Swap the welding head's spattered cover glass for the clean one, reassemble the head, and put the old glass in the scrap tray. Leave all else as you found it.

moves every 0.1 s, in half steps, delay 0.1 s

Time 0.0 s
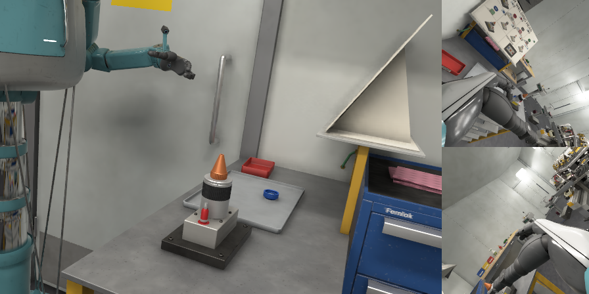C514 R397531416599486505504495400096t515488623i521606624m504606625e289515466 L468512526477497403407471523096t515512623i521394624m504394625e385518591

hold
B503498503
B511492512
B523484525
B534477536
B542472544
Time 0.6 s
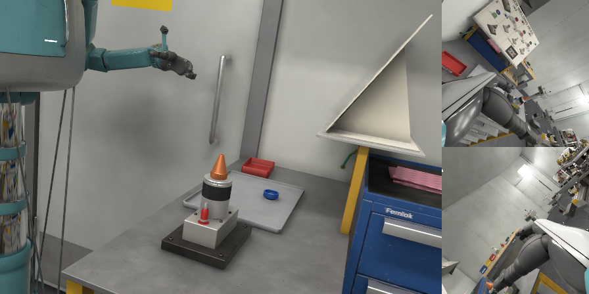C514 R407531408598486512511495401096t515488623i521606624m504606625e297515452 L470512523484497401406471516096t515512623i521394624m504394625e384518583

B547469550
B550468553
B550468553
B546470549
B540473543
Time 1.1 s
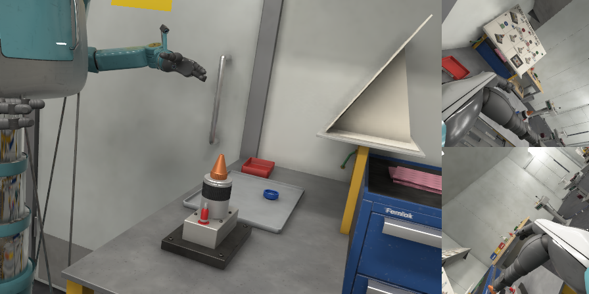C514 R440531390594486531530496405096t515488623i521606624m504606625e323515411 L480512515503497400404471497096t515512623i521394624m504394625e383518557

B532478535
B522485524
B511493512
hold
hold
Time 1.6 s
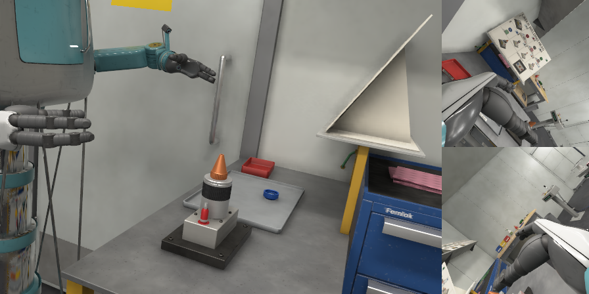C514 R455531385591486538538495408096t515488623i521606624m504606625e336515397 L484512513511497401405471490096t515512623i521394624m504394625e384518547

hold
hold
hold
hold
hold
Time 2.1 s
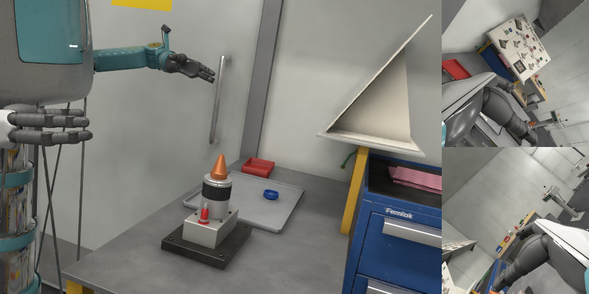C514 R454531386591486538538495408096t515488623i521606624m504606625e336515397 L484512513511497401405471490096t515512623i521394624m504394625e384518547

L500502500
R500510500e500508496 L500508500e499506506
R500522500e499520492 L500522500e497516510
R500536500e501534492 L500536500e497528512
R500546500e503540492 L502546500e499536508
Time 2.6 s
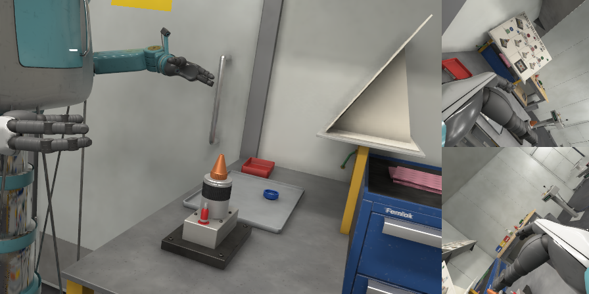C514 R454535386591486538538495408096t515488623i521606624m504606625e336519396 L484516513511497401405471490096t515512623i521394624m504394625e384522549

R500556500e505542487 L502556500e498538504
R500552500e505540489 L500552500e498538502
R500544500e501540494 L500544500e498536502
R500540500e502538496 L500540500e498536504
R500540500e501538494 L500540500e498536504
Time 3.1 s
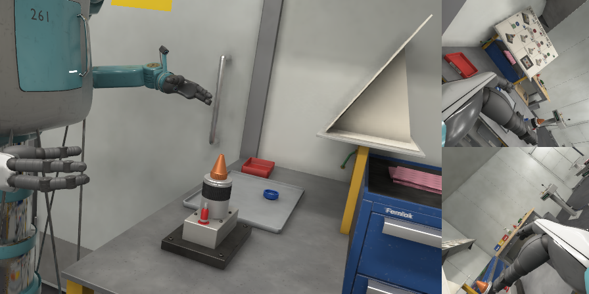C514 R454548386591486538538495408096t515488623i521606624m504606625e337530394 L484529513511497401405471490096t515512623i521394624m504394625e383532550

R502540500e501538494 L500540500e498538502
R502542500e501538494 L500540500e500538502
R500542500e501538494 L500542500e500536502
R500542500e501536494 L500542500e498536502
R500540500e499536494 L500538500e498536502
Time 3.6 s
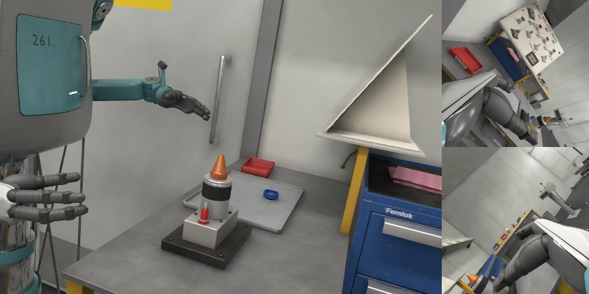C514 R454560386591487538538495408096t515488623i521606624m504606625e338540392 L484541513511497401405471490096t515512623i521394624m504394625e383541550

R500534500e497536494 L500532500e498536504
R500522500e496528496 L500524500e499530506
Re498514496
hold
L498500500
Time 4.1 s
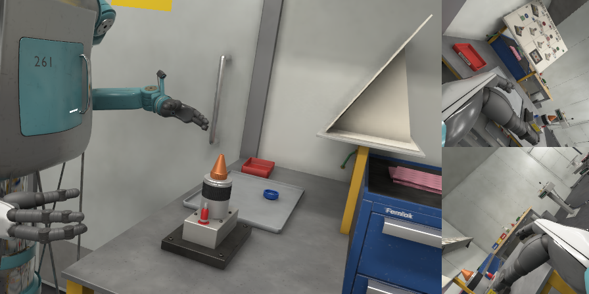C514 R454564386591486538538495408096t515488623i521606624m504606625e337545391 L484545513511497401405471490096t515512623i521394624m504394625e383547551

hold
R500502500
hold
hold
Ri501500500
Ri502500500m501500500
Rm502500500
Rm502500500
Ri501500500
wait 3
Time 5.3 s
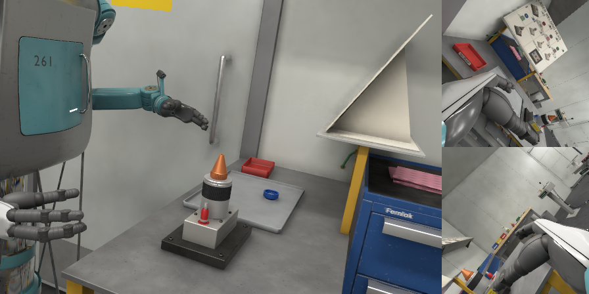C514 R454564386591486538538495408096t515488623i524605624m506606625e337545391 L484545513511497401405471490096t515512623i521394624m504394625e383547551

Lm500501500
Li498500500m500515500
Li496500500m500547485
Li495500500m501554465
Lm502540454
Li498500500m502517465
hold
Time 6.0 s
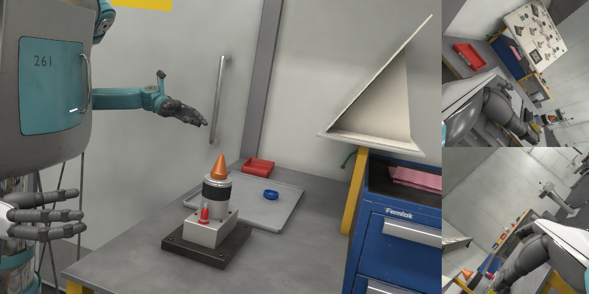C514 R454564386591486538538495408096t515488623i524605624m506606625e337545391 L484545513511497401405471490072t515512623i516396624m505454584e383547551

hold
hold
R518498516498492502500t500505501i500492501m500494500 L510500477510502497500t500495501i500505501
R538494536498482502500t500510501i500486501m500489500 L523502451522502496500t500489501i500511501
R556488556496472504500t500512501i500486500m500488500 L534502426531504493500t500488501i500512501
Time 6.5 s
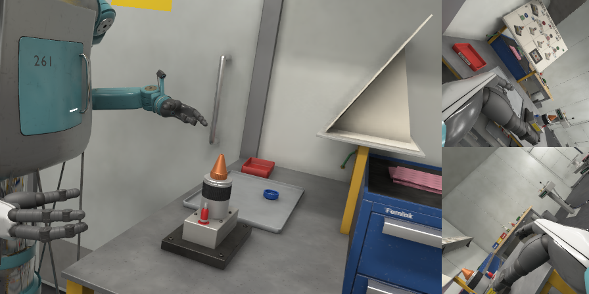C514 R456564388590487542541495409095t515491624i524600625m506603625e339547389 L485545510510502401404473490067t515509624i516398625m506457574e385547553

R568486569495466507500t500512500i500496500m500488500 L542504407539506490500t500487500i500512500
R571482579491462507500t500505500i500497500m500495500 L546504399543506489500t500488500i500513500e586532493
R567480583488460505500i500499500m501500500 L547504396545506489500t500498500i500502500e597542466
R563476586486458505500t500508500i500493500m500497500 L547502396545504489500t500487500i500513500m500500498e603542445
R560472588485458506500t500502500i500499500m500497500 L545500397545504489500t500498500i500503500m500499500e608536432
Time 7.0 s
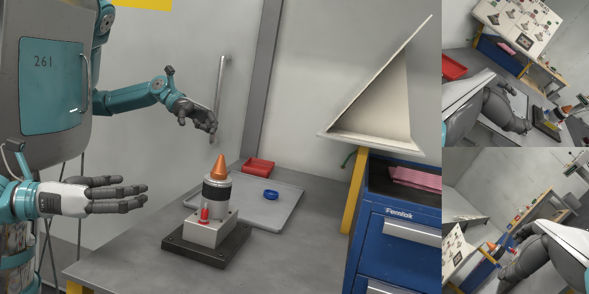C514 R473560409572495569568492427072t515503624i524589625m507591625e355553380 L496548485507537407402486487043t515494624i516414625m506457574e408556549

R556466591483458506500t500509500i500496500m500495500 L543502397545506489500t500497500i500503500e610526422
R552462593481458506500t500498500i500502500m500499500 L544502401543506489500t500500499m500500501
R552458591475456507500 L536502418535504490500t500499500
R552456589469456507500m500501500 L526502439525502493500
R555454581459456508500 L513502468514502497500
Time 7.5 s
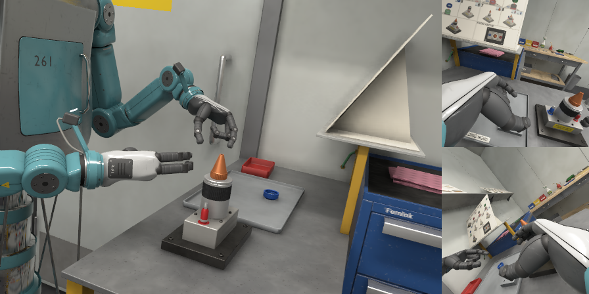C514 R486551434541513590591485461066t515506625i524588625m506588625e382555370 L507550461507566426401499489035t515488624i515419625m506456574e432559530

R559456566447458512500
R562462534437468515500 L500500500500500500500
R562468501433478515500
R557472470429490517500
R551472448429498517500
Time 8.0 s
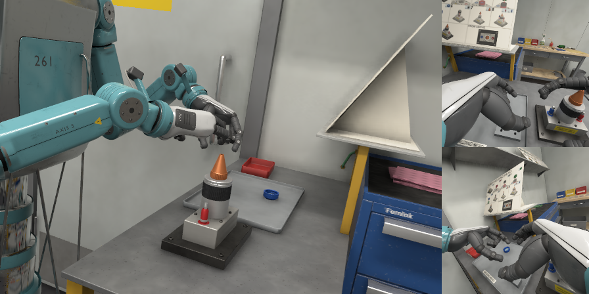C514 R502543442510567574599488497068t515505624i524588625m506588625e420539362 L508550459508569428401500489035t515488624i515419625m506457574e433559529

R540472438429504515500
R527472433429506514500
R515470430429510514500
R505470431431510513500
R498474442443508510500e538432502
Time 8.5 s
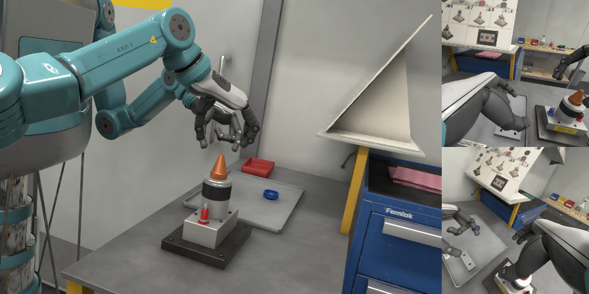C514 R508536422502598519600499495068t515505624i524588625m506588625e439517362 L508550459508569428401500489035t515488624i515419625m506457574e433559529

R495480456458508506500
R497488476478504502500
R499496492
R500500500498500500500
hold
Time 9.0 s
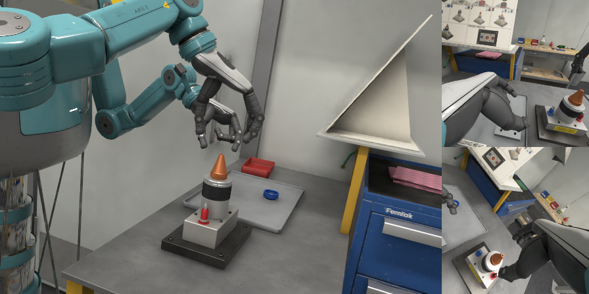C514 R508533415500600500600500492068t515505624i524588625m506588625e442511362 L508550459508569428401500489035t515488624i515419625m506457574e433559529

hold
R500508500500508500500
R500516500500516500500
R500526500500526500500
R502530500500534500500
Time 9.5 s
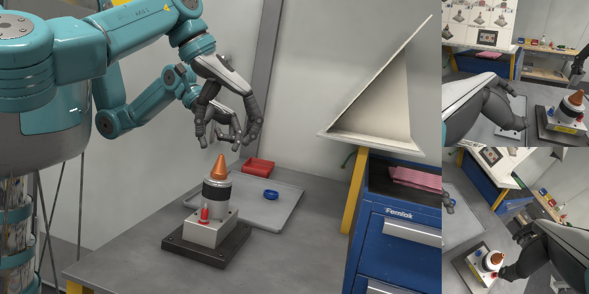C514 R507537416500600500598500481068t515505624i524588625m506588625e443512364 L508550459508569428401500489035t515488624i515419625m506457574e433559529

R502534502500538500500
R500536502500538500500
R500536500500538500500
R500534500500538500500
R500536500500538500500
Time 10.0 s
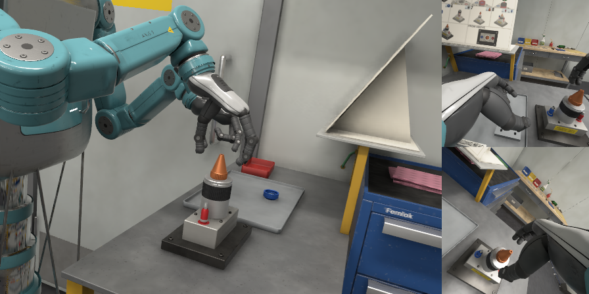C514 R508546416500600500585500448068t515505624i524588625m506588625e445518372 L508550459508569428401500489035t515488624i515419625m506457574e433559529

R500536502500538500500e509510529
R500536500500538500500e512498523
R502532500498538500500e516488520
R500534502500536500500e514488523
R500532500500534500500e512490523
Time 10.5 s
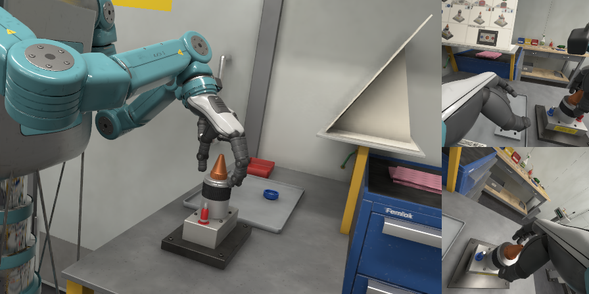C514 R508555416500600500563500422068t515505624i524588625m506588625e448518378 L508550459508569428401500489035t515488624i515419625m506457574e433559529

R500526500500528500500e510494519
R500518500500520500500e508496515
R500508500500510500500
R500502500
hold
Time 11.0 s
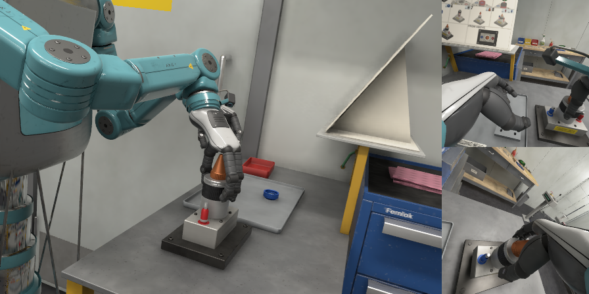C514 R508559416500600500550500413068t515505624i524588625m506588625e449517381 L508550459508569428401500489035t515488624i515419625m506457574e433559529

hold
R502500500500504500500t500503500i500497500m500497500
Rt500505500i500495500m500495500e506490501
Rm500495500
R500500498500496500500t500504500i500495500m500495500e503486492
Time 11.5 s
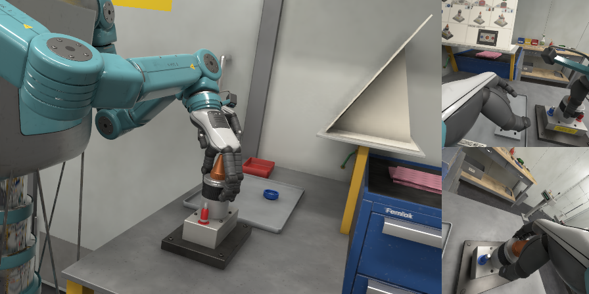C514 R508559416500600500548500412060t515509624i524584625m506584625e450515382 L508550459508569428401500489035t515488624i515419625m506457574e433559529

R500500500500494500500t500504500i500495500m500495500e503484490
R500498500500494498500t500504500i500495500m500495500e503484490
R500500500500494500500t500504500i500495500m500495500e501488490
R500500500500494500500t500504500i500495500m500495500e501488492
R500500500500494500500t500499500i500495500m500495500e501492494
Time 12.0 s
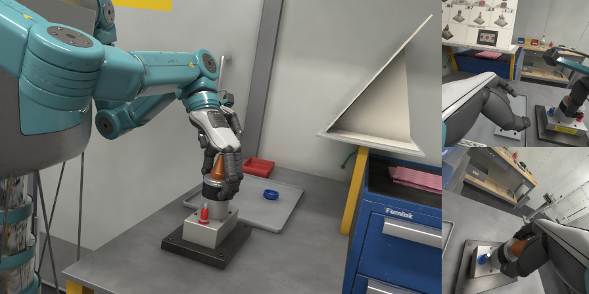C514 R508559416500600500553500415048t516514625i524577626m506576626e450512379 L508550459508569428401500489035t515488624i515419625m506457574e433559529

R500500500500494500500t500507499m500496499
R500500500500488500500t501526495i499488498m500489497
R500500502500480500500t503542487i498481495m499482493
R500500500500462500500t503545484i498477494m499479492
R502498500500442500500t502546483i498475493m500477491
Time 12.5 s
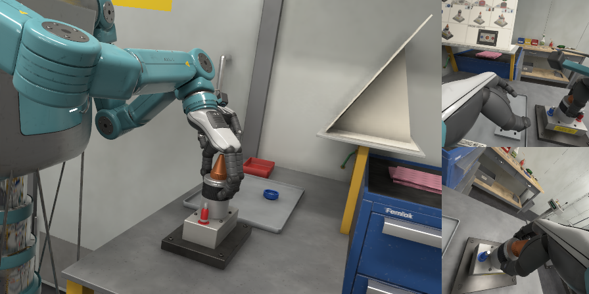C514 R508559416500600500566500425043t519517624i523576625m505574625e449511375 L508550459508569428401500489035t515488624i515419625m506457574e433559529

R502498502502420500500
R502498504502404500500t497545482m501479492
R502500504500396500500
R500500504500394500500
R498500502500396500500
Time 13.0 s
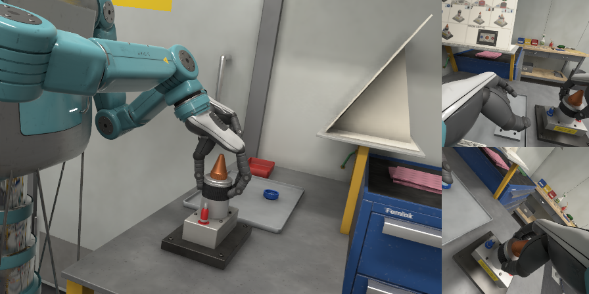C514 R508559416500600499600501508043t513517624i525575625m507575625e440508357 L508550459508569428401500489035t515488624i515419625m506457574e433559529

R498500502502398500500
R498500500502406500500t506545483m499476491
R498500500502414500500
R498500500500418500500
R498500500500418500500
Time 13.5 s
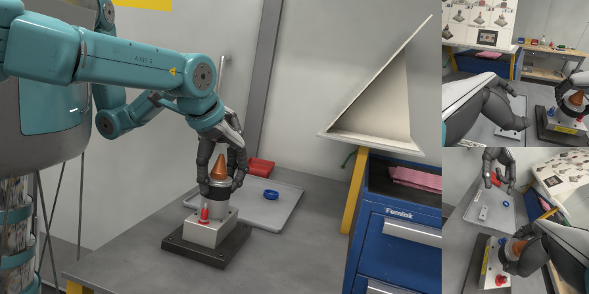C514 R508559416500600500562500578043t513518624i525575625m507575625e437504353 L508550459508569428401500489035t515488624i515419625m506457574e433559529

R498500500500416500500
R498500500500410500500t507545483
R498500500498402500500
R498500500498398500500
R498500500500400500500
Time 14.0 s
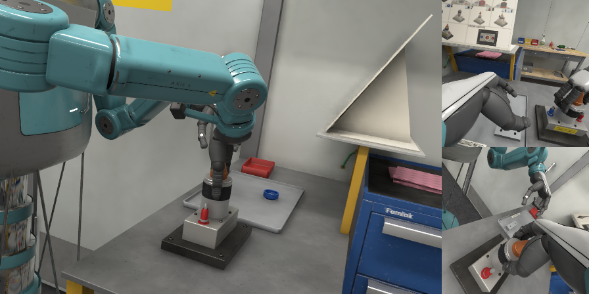C514 R508559416500600500491500600043t513517624i525575625m507575625e448505368 L508550459508569428401500489035t515488624i515419625m506457574e433559529

R498500500500414500500t508545482e552470611
R498500500498432500500
R496500500498456500500
hold
hold
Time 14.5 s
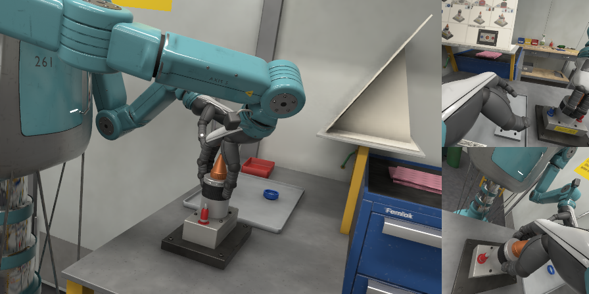C514 R508559417500600501443499582043t515516624i525574625m507574625e457500391 L508550459508569428401500489035t515488624i515419625m506457574e433559529

hold
R498500498498500500500
hold
hold
R498498498498502500500t505532491i497484496m499485495
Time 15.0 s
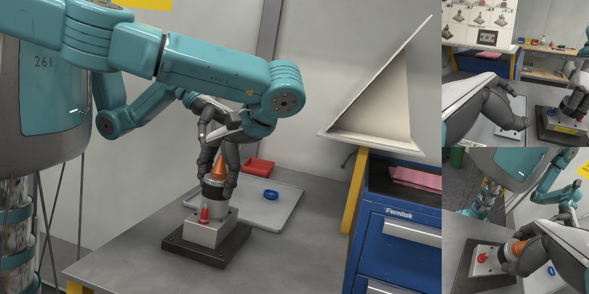C514 R508559417500600501443499582043t515516624i525574625m506574625e457500392 L508550459508569428401500489035t515488624i515419625m506457574e433559529

R500498498498504500500t501508499i499496499m500496499
R500500498498510500500t500499500i500501500m500501500
R500500498498518500500t500499500i501501500m501501500
R502500496500536500500t501499500i500502500m500502500
R502500498500558500500t501499500i500502500m500502500
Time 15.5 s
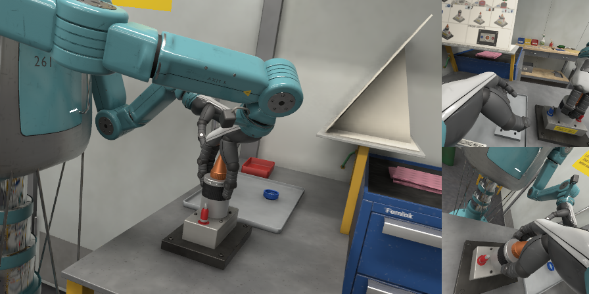C514 R508559417500600500455500589049t514513624i525576625m507576625e455502383 L508550459508569428401500489035t515488624i515419625m506457574e433559529

R502500498500582498500t501495500i499507500m500506500e449514383
R500500498500598498500i499508500m500509500
R498500498502602500500t500498500i499504500m500506500
R500500500502600500500t500501500m500501500e450488423
R502500500502592498500t500502500m500498500
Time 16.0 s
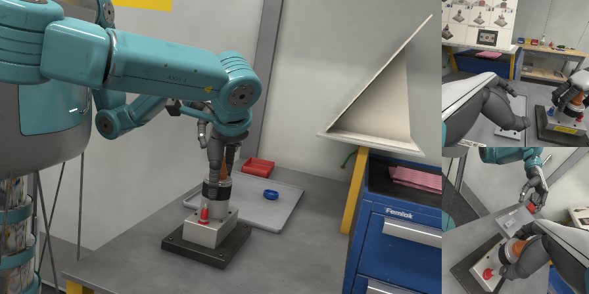C514 R508559416499600498544502590059t515510624i524583625m507584625e442503358 L508550459508569428401500489035t515488624i515419625m506457574e433559529

R500498500502584498500t500502500i500499500
R500498500502580498500e481488476
R500500502502580500500
R500502502502582500500
R500500500502588498500
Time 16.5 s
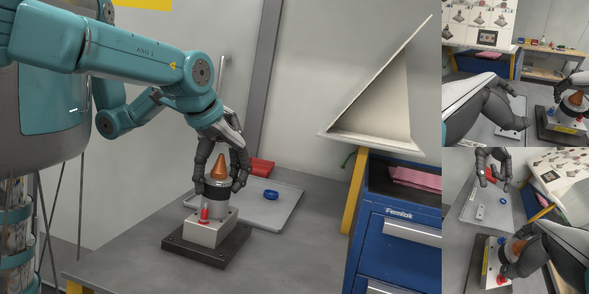C514 R508559416499600499590501544057t515511624i524582625m507583625e438500352 L508550459508569428401500489035t515488624i515419625m506457574e433559529

R502498500500598498500
R502498500500604500500e533520549
R502500500500606500500
R502500498498608500500
R500500500498608500500e545520586
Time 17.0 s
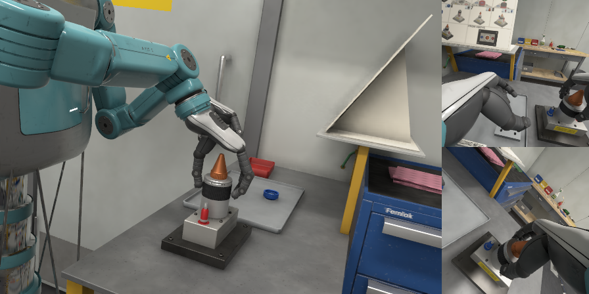C514 R508559416500600501584501446057t515511624i524582625m507583625e446506365 L508550459508569428401500489035t515488624i515419625m506457574e433559529

R498500500498608500500
R498502500498606502500e540490590
R496502500498606502500e540460590
R498498500498608500500e536448591
R500498500498606500500
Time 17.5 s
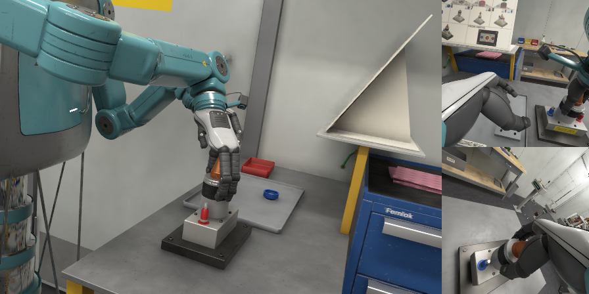C514 R508559416500600500502500400057t515511624i524582625m507583625e456502388 L508550459508569428401500489035t515488624i515419625m506457574e433559529

R500498500500604500500e516488595
R496502502500592500500
R500498500500570500500e502486578
R500500500500552500500
R502498498500536498500
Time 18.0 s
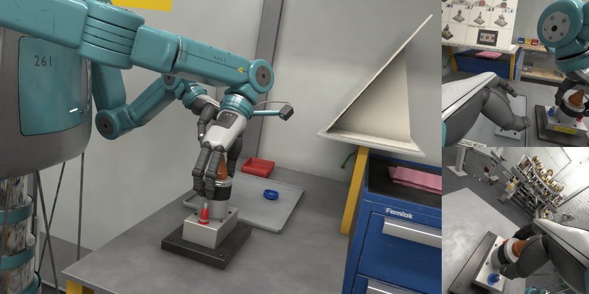C514 R508559416500600500439500421057t515511624i524582625m507583625e457499411 L508550459508569428401500489035t515488624i515419625m506457574e433559529

R498502500500516500500
R500500498
hold
hold
R500500500498498500500t500503500i500497500m500496500
R500500498498496500500t500505500i500495500m500495500
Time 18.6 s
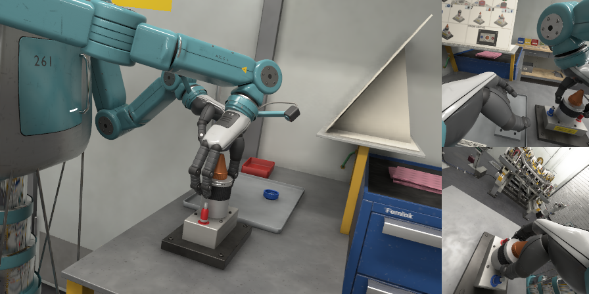C514 R508559416500600500436500423056t515511624i524582625m507582625e457499415 L508550459508569428401500489035t515488624i515419625m506457574e433559529

R500500500500494500500t500505500i500495500m500495500
R502500498500494500500t500499500i500495500m500495500
R500500498500494500500t500499500i500495500m500495500
R500500500500494500500i500495500m500498500
R502500500500488500500t500507500i499498500m500498499
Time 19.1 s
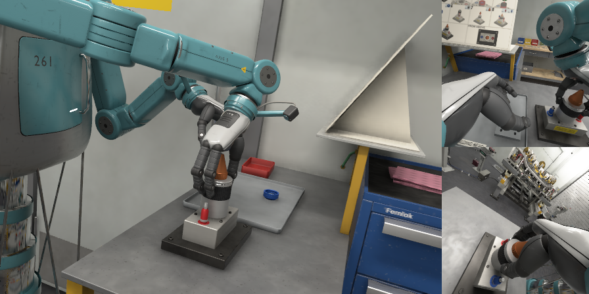C514 R508559416500600500440500420048t515512624i524575626m506575626e457499411 L508550459508569428401500489035t515488624i515419625m506457574e433559529

R502500502500480500500t501520497i499493498m500493497
R500500500500462500500t502531493i498487497m500487495
R500500500500442500500t502531492i499485496m500485495
R502500498500420500500t501532492i498483496m499483495e500486420
R502500498500404500500
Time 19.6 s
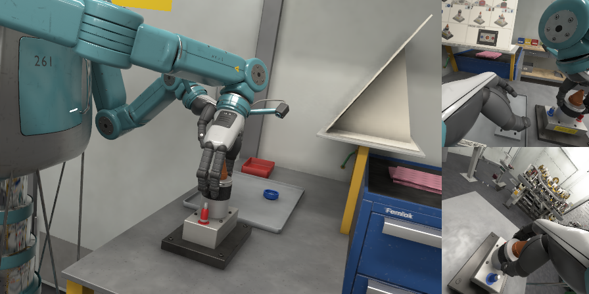C514 R508559416500600499471500404044t516516624i524575625m506575625e458499397 L508550459508569428401500489035t515488624i515419625m506457574e433559529

R502498498500398502500i498484497
R500500500500396502500e485470415
R500500500500396502500
R500500500500396502500
R500500500500394500500e467474417
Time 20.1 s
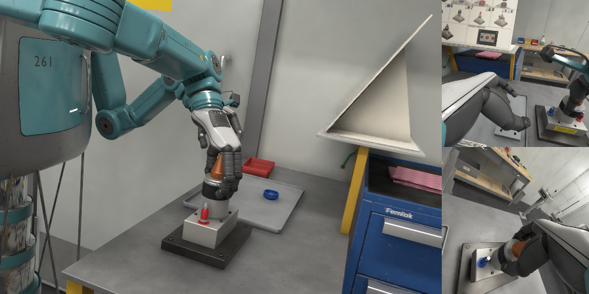C514 R508559416500600500560500420044t516516624i524574625m505574625e454492375 L508550459508569428401500489035t515488624i515419625m506457574e433559529

R500500500502394500500
R500500500500396502500e458478424
R500500500500396502500
R500500500500398500500e462480446
R498502498502402500500
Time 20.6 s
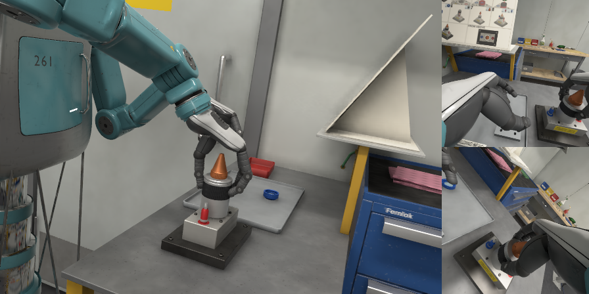C514 R508559416500600499599500512043t516516624i524574625m505574625e444486357 L508550459508569428401500489035t515488624i515419625m506457574e433559529

R498500498502416502500e486468483
R498500498502432502500
R500500498500440500500t500531492i498483496m501483495
R502500498500442500500
R502500498500440500500e498554496
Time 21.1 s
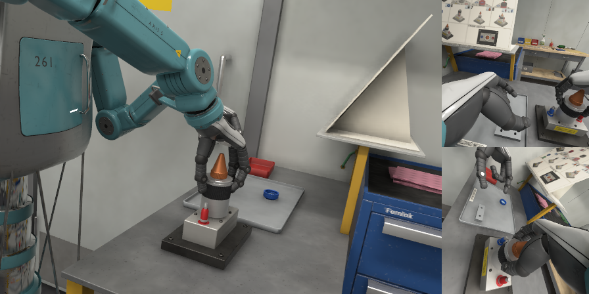C514 R508559416500600499576500566043t516516624i524575625m506575625e442483355 L508550459508569428401500489035t515488624i515419625m506457574e433559529

R502500498500436500500e496578500
R502500498500432500500e504584516
R500500498500418500500
R500500498500404502500
R502500498500400502500
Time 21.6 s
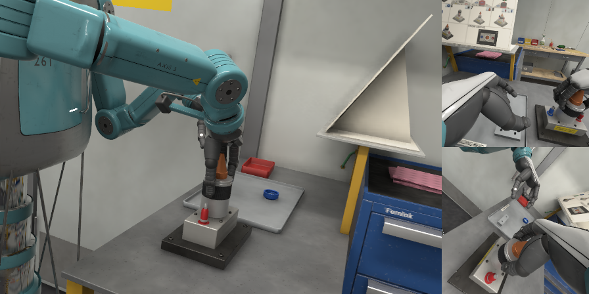C514 R508559416500600500510500599044t515516624i524575625m506575625e446500362 L508550459508569428401500489035t515488624i515419625m506457574e433559529

R502500498500402500500
R500500498498416500500
R502500500498434500500
R502500500498454500500
R500500500498478498500
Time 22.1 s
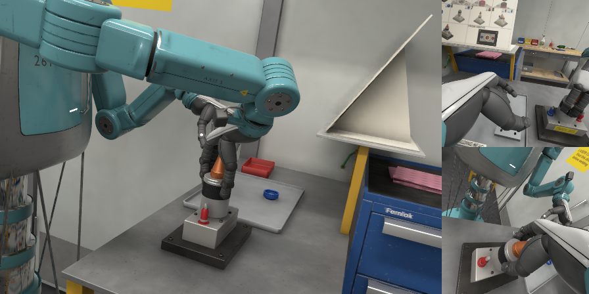C514 R508559416499600501448499585044t515516624i524575625m506575625e457500391 L508550459508569428401500489035t515488624i515419625m506457574e433559529

hold
hold
hold
Rt500525494i499487497m500487496
R502500500500504500500t500510499i499495499m500495499
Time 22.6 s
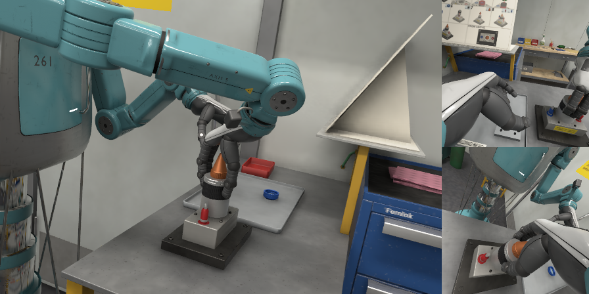C514 R508559416500600500443500582044t515516624i524574625m506575625e457499391 L508550459508569428401500489035t515488624i515419625m506457574e433559529

R502500500500510500500t500499500i500501500m500501500
R502500500500516500500t500499500m500501500
R502500500500536500500t500499500i500501500m500501500
R502500500500558500500t500498500i499502500m500502500e467506399
R500500498500582500500t500496500i499505500m500505500
